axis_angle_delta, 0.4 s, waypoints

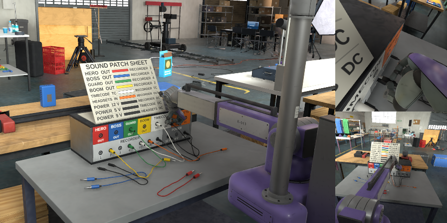R 886 -51 131, 33 22 -92, 16 -97 -18, 0, tips 18 37 105, 20 55 103, 7 32 70, -8 29 64, -17 31 56. Base. Camera -682 967 751, 81 -51 -28, -53 -85 4

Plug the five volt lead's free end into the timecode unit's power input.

position: 0.3 0.0 0.0; rotation: -0.22 -0.98 0.02 0.7; gripper: 0.0; thumb: 0.2 1.6 -1.1; index: 0.2 -1.3 -0.9; middle: 0.0 0.0 0.0; ring: 0.0 0.0 -0.1; little: 0.0 0.0 0.1
base: 0.0 0.0 0.0
